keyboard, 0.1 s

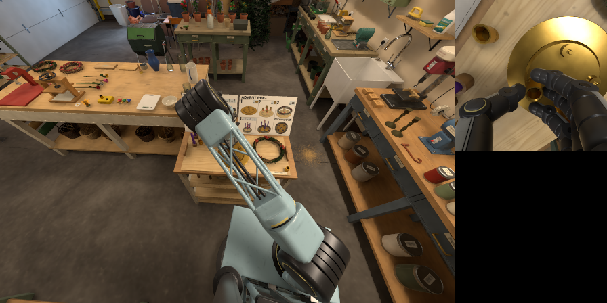R 2 882 673, 0 100 0, 62 0 -78, 25, tips 0 -20 175, 30 7 174, 0 28 180, -30 8 174. Camera 965, 0 83 56, 100 0 0

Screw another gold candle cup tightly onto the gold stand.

> d2 r6 s1 q1 z2 thumb 0 -1 0 index 0 1 0 middle 0 1 0 ring 0 1 0
